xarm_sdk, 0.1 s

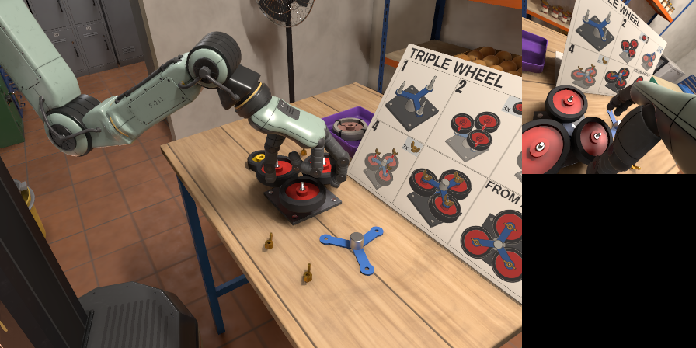R 613 -226 947, 2 -1 -100, 94 -33 2, 100, tips 19 -4 149, 31 115 150, 8 116 150, -13 48 80. Camera 476 -818 1377, 8 82 -57, 98 -16 -9
arm.set_servo_cartesian([612.5, -226.2, 947.3, 178.6, 0.0, 70.6])
arm.set_gripper_position(741)
arm.move_thumb(19.5, -4.0, 148.7)
arm.move_index(30.9, 115.4, 149.7)
arm.move_middle(7.7, 115.7, 150.1)
arm.move_ring(-13.4, 48.5, 79.9)

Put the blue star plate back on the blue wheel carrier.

arm.set_servo_cartesian([632.0, -255.7, 957.2, 178.1, 0.0, 74.1])
arm.set_gripper_position(743)
arm.move_thumb(19.6, -4.4, 148.7)
arm.move_index(30.8, 115.6, 149.7)
arm.move_middle(7.6, 116.4, 150.0)
arm.move_ring(-13.4, 48.5, 80.0)
